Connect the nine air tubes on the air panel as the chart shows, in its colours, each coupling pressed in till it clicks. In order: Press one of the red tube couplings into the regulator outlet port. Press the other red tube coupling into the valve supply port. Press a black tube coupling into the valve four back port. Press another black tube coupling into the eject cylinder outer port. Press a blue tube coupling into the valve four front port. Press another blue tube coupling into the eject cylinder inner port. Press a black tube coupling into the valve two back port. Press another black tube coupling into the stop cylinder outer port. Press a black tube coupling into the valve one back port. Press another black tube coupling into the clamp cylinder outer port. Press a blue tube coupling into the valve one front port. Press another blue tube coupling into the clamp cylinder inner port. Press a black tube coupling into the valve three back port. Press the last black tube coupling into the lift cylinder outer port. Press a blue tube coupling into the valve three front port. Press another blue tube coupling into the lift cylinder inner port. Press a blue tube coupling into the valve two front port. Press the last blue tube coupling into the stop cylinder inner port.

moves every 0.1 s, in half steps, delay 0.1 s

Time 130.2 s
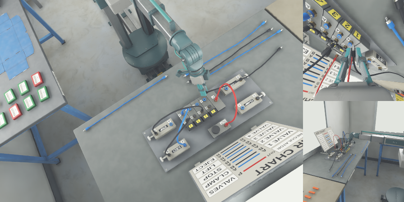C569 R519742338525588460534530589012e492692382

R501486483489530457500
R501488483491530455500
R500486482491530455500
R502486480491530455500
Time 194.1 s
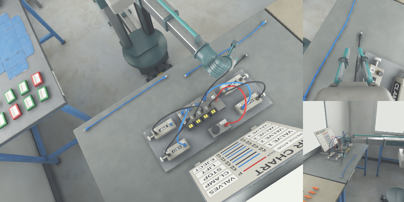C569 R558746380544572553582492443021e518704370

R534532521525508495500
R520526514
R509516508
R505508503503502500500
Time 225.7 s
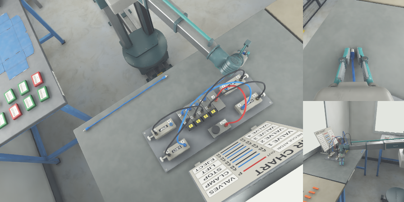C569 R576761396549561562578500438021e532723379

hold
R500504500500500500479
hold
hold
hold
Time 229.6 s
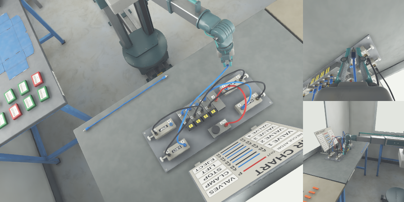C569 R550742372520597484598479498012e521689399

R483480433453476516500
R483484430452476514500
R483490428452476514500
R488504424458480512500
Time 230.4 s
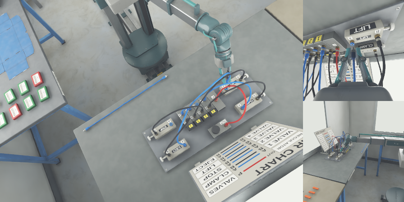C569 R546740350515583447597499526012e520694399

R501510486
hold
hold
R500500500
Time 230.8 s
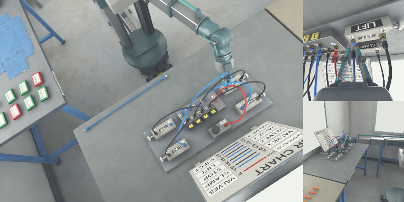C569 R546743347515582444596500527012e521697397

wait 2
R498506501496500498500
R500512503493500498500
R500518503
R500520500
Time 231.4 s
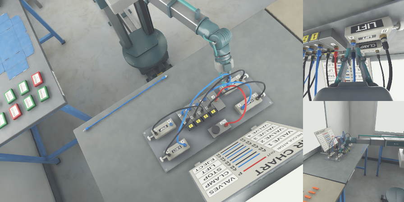C569 R546744347516580443596500527012e520698398

R500524497
R500526497
R500528497
R502530496
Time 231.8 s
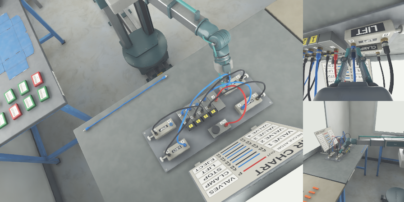C569 R546746347516579441596500527012e520701398

R502528496
R502522496
R502510499
R500502500
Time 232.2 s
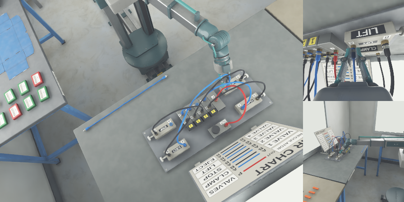C569 R546748347517579441596500527012e520703399

R500500500
R500496500
hold
hold
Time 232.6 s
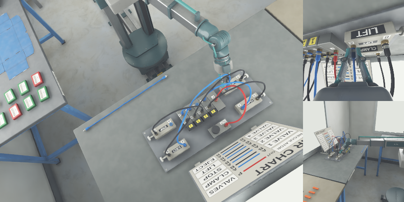C569 R546748347516580442596500527012e520702399

hold
R500496503500500500514
R500496503500500500509
hold
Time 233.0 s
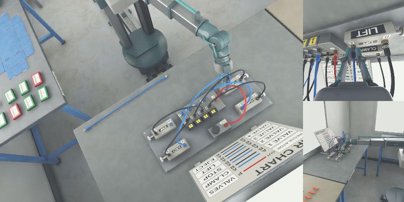C569 R546747347516580442596500527015e520702398

R500500500
R498498504
R495492512
R482486525505504496500
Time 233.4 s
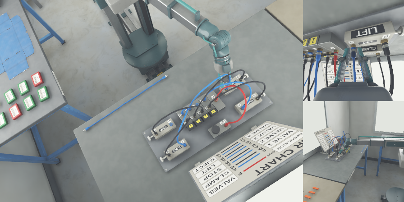C569 R546747347516580442596500527021e520701399

R464478538513508494500
R444476545523514491500
R428480545531520487500
R417488539537524485500
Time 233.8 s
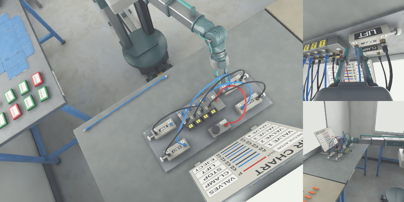C569 R540744353516583447597496522021e516698401

R415494530541528484500
R414500523544528484500
R415504517545528483500
R414506513545528483500
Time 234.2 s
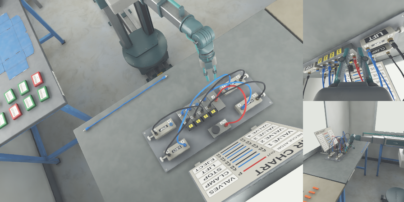C569 R527743357517591463599484506021e504692399

R415506511545528483500
R415506511544528484500
R417508510543528482500
R414508510543528482500
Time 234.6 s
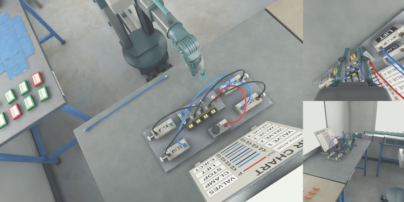C569 R514744359522596483596476486021e490691391

R413508508543528482500
R413506508545526483500
R413506508545526483500
R413504508545526483500
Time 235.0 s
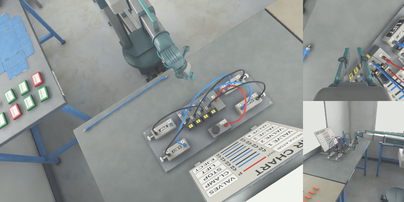C569 R501745361530595501590472467021e475692383

R413504508544528484500
R413502508543528482500
R413504508543528482500
R414504507544528481500
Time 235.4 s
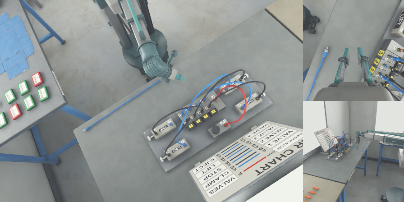C569 R487746362540590518581474447021e459695376

R416504506545526483500
R416502506545526483500
R417504504545526483500
R419506506544526481500
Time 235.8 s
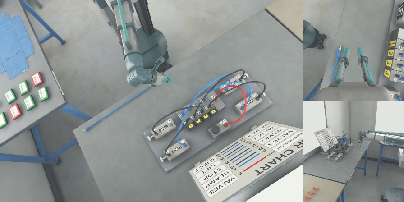C569 R474746363552579532570482431021e442700370

R421508506543526482500
R426514508541524484500
R436520507537522485500
R452526509529518488500
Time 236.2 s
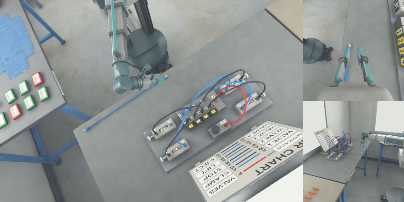C569 R462748363564566540558493419021e426708366

R470530507521514490500
R487526506
hold
hold
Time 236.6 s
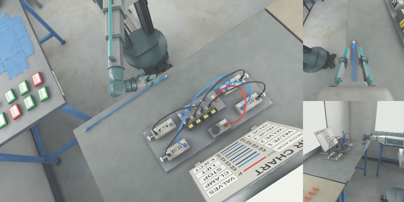C569 R457752365570557542552499415021e417716365

hold
hold
R505502503
R513506510
R528512518
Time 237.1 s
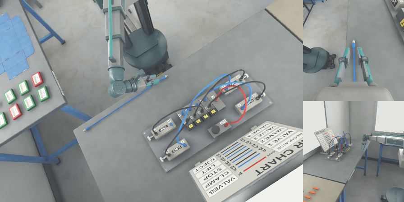C569 R458753365570557542552500414021e417717365

R540518526
R547526528501498502500
R549532530
R541534523
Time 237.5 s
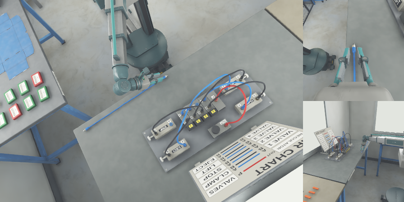C569 R463755369570557543552500415021e421719368

R530534517
R516528510
R508522506
R503514503
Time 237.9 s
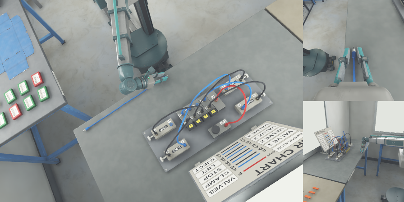C569 R468761371569558543553501415021e426723371

hold
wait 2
R502504499498500501490
R502504499498500501490
R502504499498500501490
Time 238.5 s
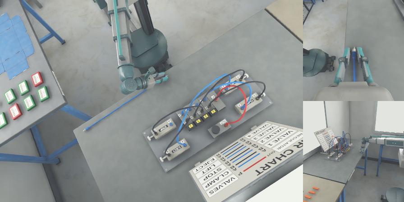C569 R468761371570557543553500415021e426724371

R502504499500500500490
R502504499500500500487
hold
hold
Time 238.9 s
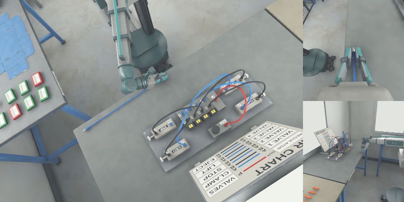C569 R468761372570557543553500415012e426724371

hold
R502498499
R503488497498500501500
R505476493493496504500
R509460489485490504500
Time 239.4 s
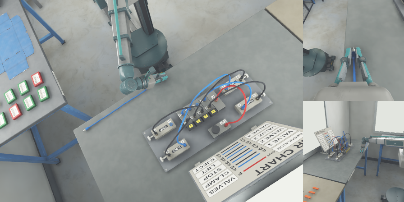C569 R468761371569558543553500415012e426724371

R516454484477484507500
R523456478468478509500
R528464471461474510500
R529474470458470509500
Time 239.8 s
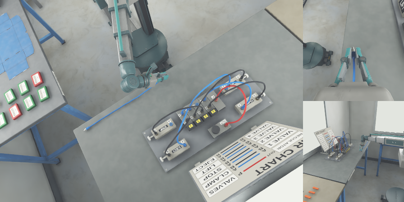C569 R471754369563566541560492421012e430716370

R529480470458470509500
R528486471459470511500
R523490475465476508500
R516494484
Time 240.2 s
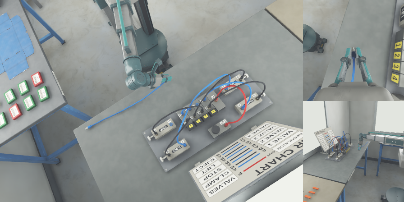C569 R475751364554577535573479434012e439707369

hold
hold
hold
hold
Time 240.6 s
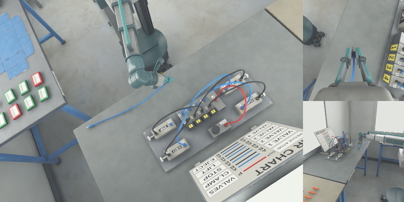C569 R477750363551580531576475440012e443704369

R508498494490492503500
R516496484478486505500
R523492478468478509500
R528492474464474510500
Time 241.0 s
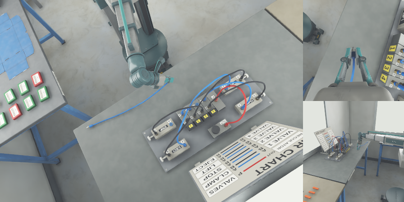C569 R478750361549583529579473444012e444703369

R528490471461472510500
R531488469461472510500
R533488467459472511500
R533488467459472511500
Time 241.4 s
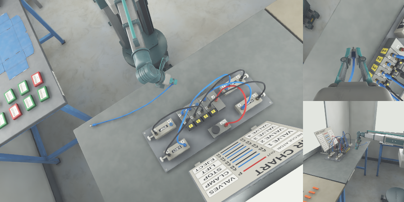C569 R482749357541590518587468463012e451698371

R533486467459470511500
R533482467459470511500
R533480467459470511500
R534482466459472511500
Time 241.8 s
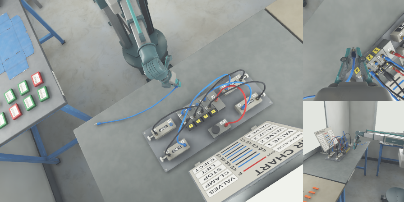C569 R487746352534594504593467484012e459694373

R533482467459472511500
R534480466459472511500
R533480467459470511500
R534480466459470511500
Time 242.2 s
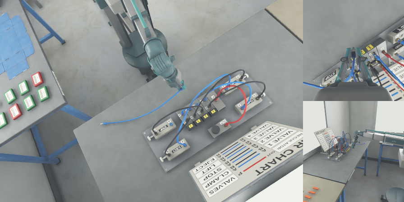C569 R493744347529595488596471505012e466691376

R534480466459470511500
R533480464459472511500
R534482463459470511500
R536486462459470511500
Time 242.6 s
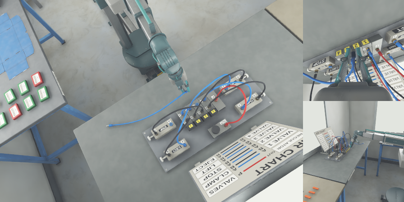C569 R498740342527592473595480526012e472690380

R537490461461470510500
R540496458461472510500
R541506455465476508500
R538514455470480507500
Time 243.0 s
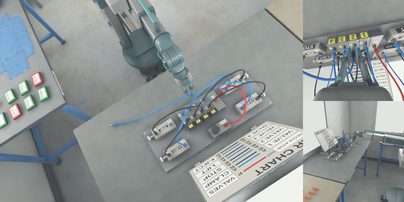C569 R504739335528587458590492543012e476691382

R529520460478486505500
R521520469
R513516481
R506508492498498501500
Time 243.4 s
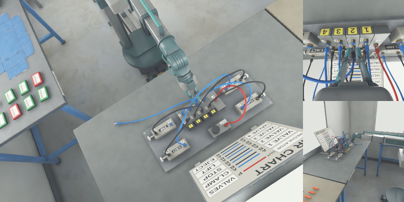C569 R508742329529582451586500550012e480695380

hold
hold
hold
hold
hold
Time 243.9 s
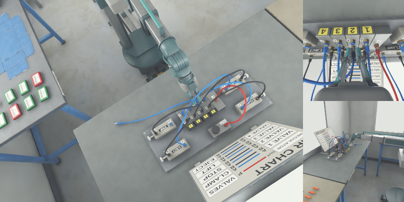C569 R509743329529582451586500551012e481696379

hold
R500506497
R499510496
R499516496
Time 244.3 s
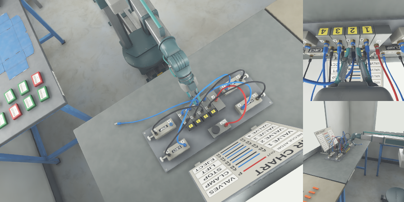C569 R509743329529582451586500551012e481696379

R499518498
R500522500
R502524499
R502528496
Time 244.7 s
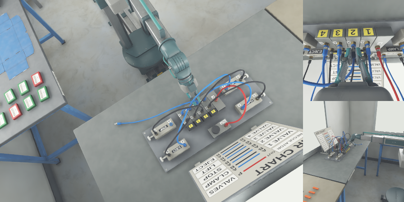C569 R509745328529582451586500551012e481698379

R502530496
R502528496
hold
R502510496
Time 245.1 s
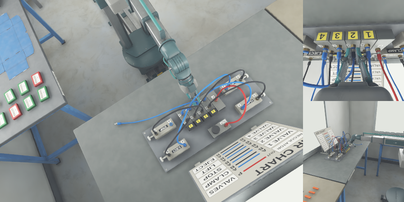C569 R509747328530581450586500551012e481701379

R500502497
R500498500
R500496500
hold
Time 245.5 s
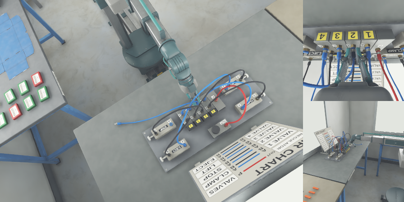C569 R509747328529582450586500551012e481701379

hold
hold
hold
hold
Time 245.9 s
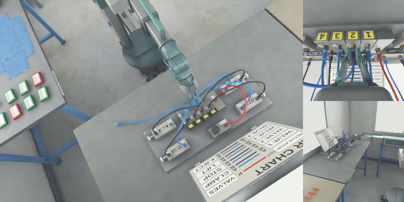C569 R509747328529582451586500551012e481700379

hold
hold
R500496500499500498514
R500496500499500498509
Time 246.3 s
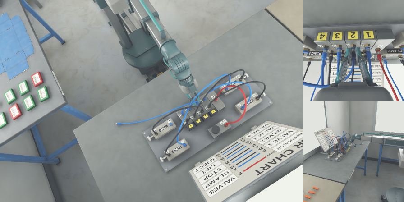C569 R509747328529582451586500551012e481700379

hold
hold
hold
R495498507
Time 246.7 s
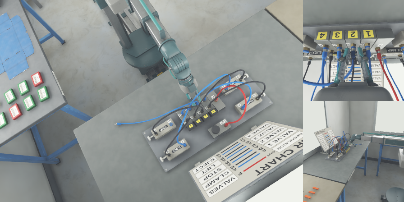C569 R509747328529582451586500551021e481700379

R490492513501500502500
R474482525504496507500
R453474534506492513500
R430476535511486522500
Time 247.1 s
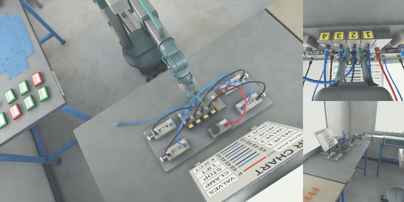C569 R507745331528583451586501552021e480699380

R415484527514482532500
R409494514517478538500
R409504504519476541500
R410510495521474543500
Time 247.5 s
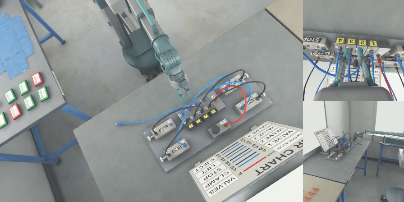C569 R494743335519590460579511560021e474693381

R411514491522474544500
R410514490520474546500
R410514490520474546500
R409512491520474546500
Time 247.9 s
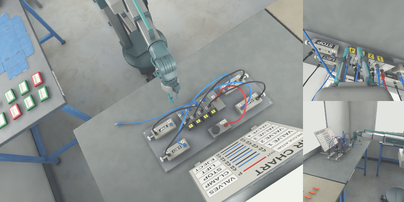C569 R480745333502596471566521572021e470691374

R406512491521474543500
R406512491521474543500
R404512492519474544500
R401510492520474546500
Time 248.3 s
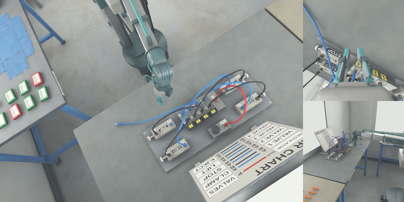C569 R466747332483596480550526583021e467692367

R403510490520474546500
R403508488522476544500
R406506482522476544500
R408504475522476544500
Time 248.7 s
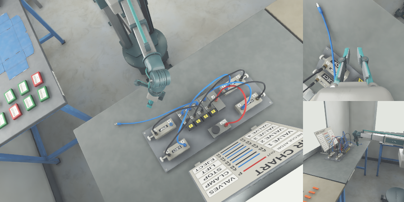C569 R451748330463592486531526591021e465696362

R410502468523476543500
R413500459525478545500
R418498449526478543500
R420496439528480542500
